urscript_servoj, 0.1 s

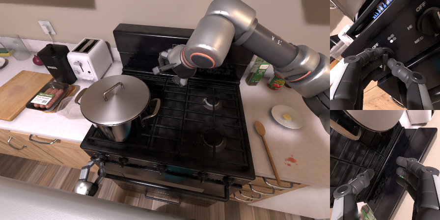R joints 81 16 -65 107 -126 86 -140, 557 69 1231, 57 38 -73, 52 52 68, 45, tips 0 -32 145, 23 30 146, 0 31 147, -23 31 146. L joints -47 26 -15 108 48 41 12, 309 364 851, 100 0 0, 0 -71 -71, 8, tips 0 13 145, 23 -11 147, 0 -12 147, -23 -12 147. Torso joints 830. Camera 125 13 1554, 61 11 -78, 18 -98 0
servoj([1.4083, 0.2841, -1.1348, 1.8589, -2.2054, 1.4926, -2.4518]) # right
rq_move(164) # right
set_thumb([0.000, -0.032, 0.145]) # right
set_index([0.023, 0.030, 0.146]) # right
set_middle([0.000, 0.031, 0.147]) # right
set_ring([-0.023, 0.031, 0.146]) # right
servoj([-0.8263, 0.4586, -0.2641, 1.8923, 0.8364, 0.7221, 0.2059]) # left
rq_move(239) # left
set_thumb([0.000, 0.013, 0.145]) # left
set_index([0.023, -0.011, 0.147]) # left
set_middle([0.000, -0.012, 0.147]) # left
set_ring([-0.023, -0.012, 0.147]) # left
set_torso([0.830])

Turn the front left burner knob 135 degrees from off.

servoj([1.4082, 0.2853, -1.1343, 1.8610, -2.2050, 1.4931, -2.4510]) # right
set_thumb([0.000, -0.031, 0.145]) # right
set_index([0.023, 0.031, 0.146]) # right
set_middle([0.000, 0.031, 0.146]) # right
set_ring([-0.023, 0.030, 0.146]) # right
servoj([-0.8559, 0.4647, -0.2717, 1.8892, 0.8182, 0.7579, 0.2148]) # left
rq_move(234) # left
set_thumb([0.000, 0.014, 0.144]) # left
set_index([0.023, -0.013, 0.146]) # left
set_middle([0.000, -0.015, 0.147]) # left
set_ring([-0.023, -0.015, 0.147]) # left
